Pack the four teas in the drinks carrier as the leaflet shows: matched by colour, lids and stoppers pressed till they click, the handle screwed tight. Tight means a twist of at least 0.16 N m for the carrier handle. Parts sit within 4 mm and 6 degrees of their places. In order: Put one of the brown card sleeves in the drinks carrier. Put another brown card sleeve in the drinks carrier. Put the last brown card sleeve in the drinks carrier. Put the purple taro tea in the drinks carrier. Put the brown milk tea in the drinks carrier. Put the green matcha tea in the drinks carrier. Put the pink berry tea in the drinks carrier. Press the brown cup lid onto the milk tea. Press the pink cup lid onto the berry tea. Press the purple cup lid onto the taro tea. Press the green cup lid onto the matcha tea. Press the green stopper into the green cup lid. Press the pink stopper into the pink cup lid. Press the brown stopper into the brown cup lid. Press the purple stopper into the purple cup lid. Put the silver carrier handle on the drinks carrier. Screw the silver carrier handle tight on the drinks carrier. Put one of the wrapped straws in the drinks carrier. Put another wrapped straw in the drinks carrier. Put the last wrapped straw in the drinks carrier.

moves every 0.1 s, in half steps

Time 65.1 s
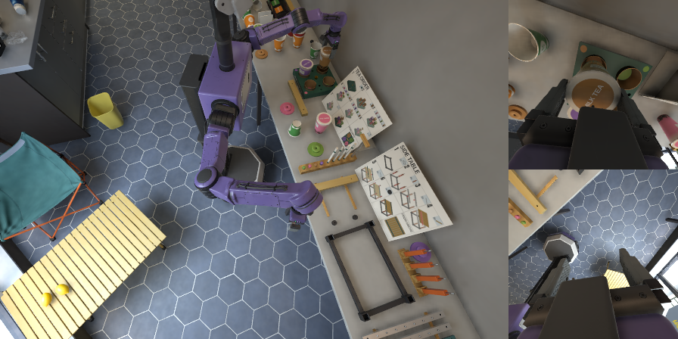C566 R532710299500600500484500401094e458689321 L613770580500600500536500407091e548686534

L499512497
L499532497
L499556497e510540499
L498570499
L498572499
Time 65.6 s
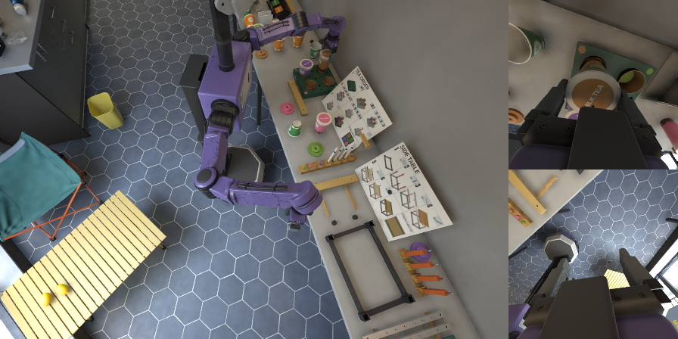C566 R532710299500600500484500401094e458689321 L613777579500600500536500407091e549691534

L498564499
L498550499
L498540499500500500514
L498524499
hold
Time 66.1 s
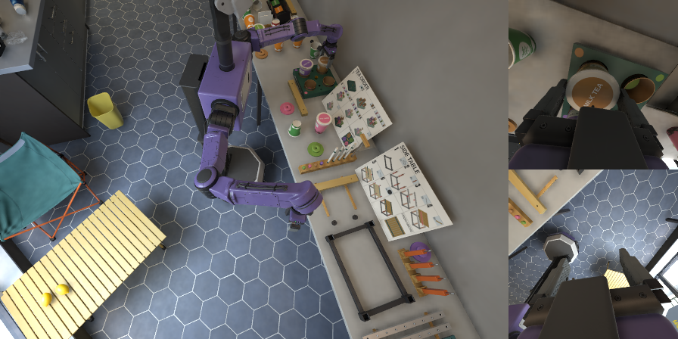C566 R532710299500600500484500401094e458689321 L613787579500600500536500407094e550699535

hold
hold
hold
hold
hold
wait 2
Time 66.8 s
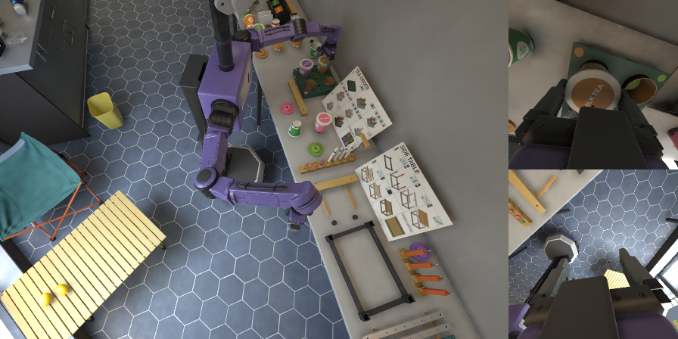C566 R532710298500600500484500401094e458689321 L612789579500600500536500407094e550700535

L501502503
hold
hold
L500500500
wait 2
L500480500
